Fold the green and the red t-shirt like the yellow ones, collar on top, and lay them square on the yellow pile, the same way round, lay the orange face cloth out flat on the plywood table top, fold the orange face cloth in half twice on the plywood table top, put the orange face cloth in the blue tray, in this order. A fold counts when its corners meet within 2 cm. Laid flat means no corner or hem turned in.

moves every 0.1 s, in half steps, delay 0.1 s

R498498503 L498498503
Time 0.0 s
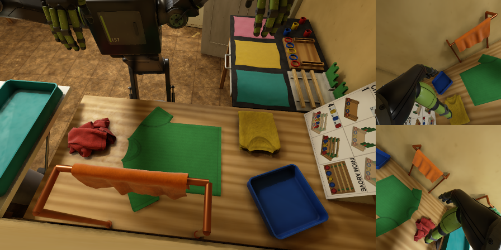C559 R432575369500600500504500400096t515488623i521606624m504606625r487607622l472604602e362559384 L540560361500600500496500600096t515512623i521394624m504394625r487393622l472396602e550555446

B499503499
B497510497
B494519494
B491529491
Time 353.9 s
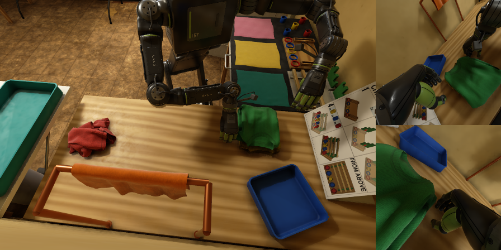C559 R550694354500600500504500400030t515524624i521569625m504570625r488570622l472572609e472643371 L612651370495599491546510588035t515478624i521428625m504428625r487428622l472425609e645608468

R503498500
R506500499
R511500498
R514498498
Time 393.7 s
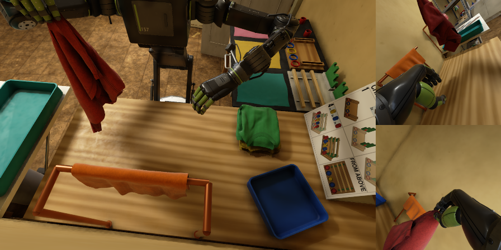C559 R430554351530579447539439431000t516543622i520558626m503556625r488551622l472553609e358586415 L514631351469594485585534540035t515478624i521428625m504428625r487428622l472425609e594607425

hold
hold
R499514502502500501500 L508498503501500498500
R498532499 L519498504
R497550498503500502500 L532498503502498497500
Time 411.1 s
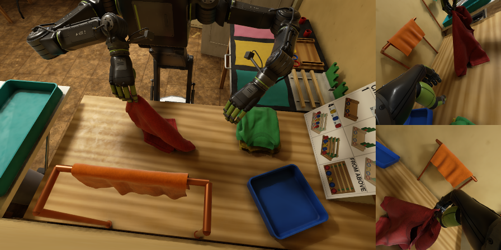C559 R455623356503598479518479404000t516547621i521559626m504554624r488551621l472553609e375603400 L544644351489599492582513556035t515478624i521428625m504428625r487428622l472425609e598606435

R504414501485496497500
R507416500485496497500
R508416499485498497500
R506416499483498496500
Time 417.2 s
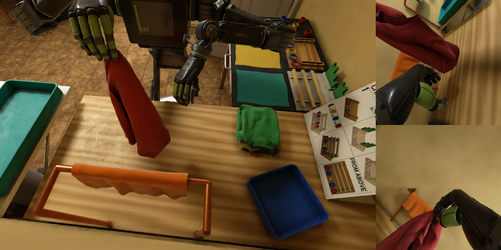C559 R458569338515582445521443421000t516547621i521559626m504554624r488551621l472553609e381583400 L498632361521591463580506559049t515486624i521421625m504421625r487421622l472418610e581604405

R500498480 L424476510486498482500
R501496481 L423478509486498482500
R498498482 L423482509486496482500e397466431
R498498486 L421484507484498484500
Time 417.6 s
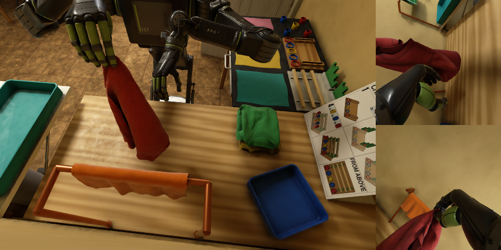C559 R459569333515582445522443421000t516547621i521559626m504554624r488551621l472553609e383584399 L482627362533583455579502561050t515486624i521421625m504421625r487421622l472418610e560599388

R498496489 L420488509484500484500
R498496489 L421492507484500484500
R499496492 L423492501485500487500
R499498494 L424494497484500488500e404468486
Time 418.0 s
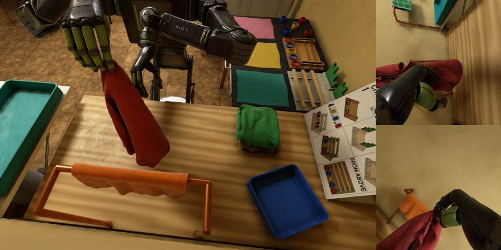C559 R458569330515582445521443421000t516547621i521559626m504554624r488551621l472553609e384584398 L465625362542573446579500561050t515486624i521421625m504421625r487421622l472418610e536594380

R501498496 L425496491485500490500e412456496
R500498497e499496502 L429494486487500491500e421466500
L443496486489500492500
R502496501 L461500489492502494500
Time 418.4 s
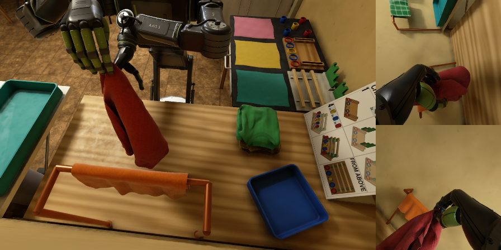C559 R458569329515582444521442421000t516547621i521559626m504554624r488551621l472553609e384583398 L450624359548563439579500562050t515486624i521421625m504421625r487421622l472418610e519587379

L482500494
hold
L503498502499500502500
L503498502
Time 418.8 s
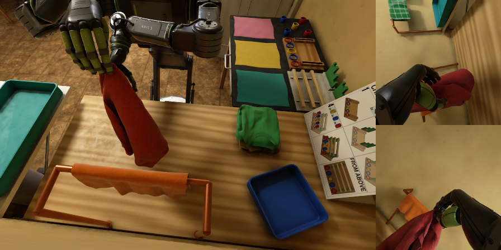C559 R458569328515582444521442421000t516547621i521559626m504554624r488551621l472553609e384583398 L448624358548562438579500561050t515486624i521421625m504421625r487421622l472418610e516587380

hold
hold
hold
L503498502
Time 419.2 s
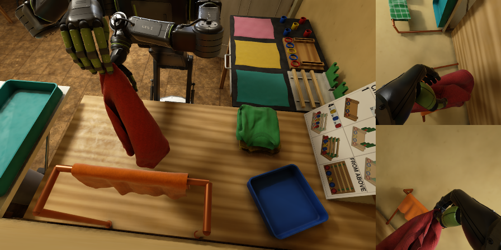C559 R458569328515582444521442421000t516547621i521559626m504554624r488551621l472553609e384583398 L448624358548562438579500561050t515486624i521421625m504421625r487421622l472418610e516587379

R502498504
hold
hold
hold
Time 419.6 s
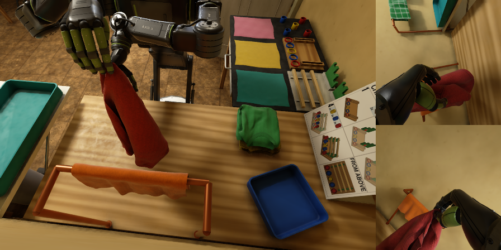C559 R458569329515582444521442421000t516547621i521559626m504554624r488551621l472553609e384583398 L448624358548562438579500561050t515486624i521421625m504421625r487421622l472418610e516587379

hold
hold
hold
hold
hold
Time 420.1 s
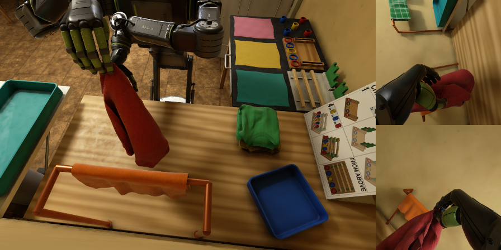C559 R458569329515582444521442421000t516547621i521559626m504554624r488551621l472553609e384583398 L448624358548562438579500561050t515486624i521421625m504421625r487421622l472418610e516587379

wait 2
L506500495498506499500t500502500i500498500m500497500r500497500l500498500
L513502489497514498500t500506500i500494500m500494500r500494500l500494500
L520504480497522498500r500494500
L524504473495526497500
